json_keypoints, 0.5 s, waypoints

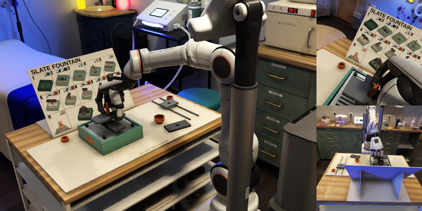R 624 72 98, 1 23 -97, 100 -2 1, 28, tips 23 33 155, 24 99 156, 9 64 89, -15 60 80, -31 59 73. Base. Camera -447 727 740, 68 -59 -43, -67 -74 -5
{"arm": {"points": [622.5, 44.4, 215.4, 599.8, 71.9, 98.3, 647.5, 71.1, 98.6], "thumb": [22.8, 32.5, 155.0], "index": [23.5, 98.8, 156.1], "middle": [9.1, 64.1, 88.6], "ring": [-14.5, 60.4, 79.5], "little": [-31.1, 59.4, 72.6]}, "base": [0.0, 0.0, 0.000]}

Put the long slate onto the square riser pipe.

{"arm": {"points": [622.6, 44.3, 213.3, 597.1, 72.0, 96.3, 650.3, 71.1, 96.6], "thumb": [21.8, 28.2, 157.0], "index": [22.4, 102.4, 158.3], "ring": [-14.8, 60.9, 78.9], "little": [-29.9, 58.7, 73.4]}, "base": [0.1, -0.2, -0.001]}
